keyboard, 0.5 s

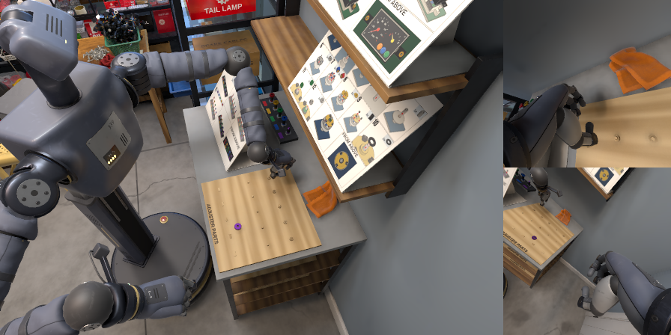R -177 730 165, 0 100 1, 93 0 38, 11, tips 17 28 107, 17 66 108, 6 43 74, -10 40 66, -21 39 60. L 112 995 691, 2 100 -1, -79 1 -61, 21, tips 16 -22 107, 17 -72 108, 6 -43 74, -10 -40 66, -22 -39 60. Base. Camera 1082, -1 81 58, 100 1 0

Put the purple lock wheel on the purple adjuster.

L> a93 f3 s105 e13 j1
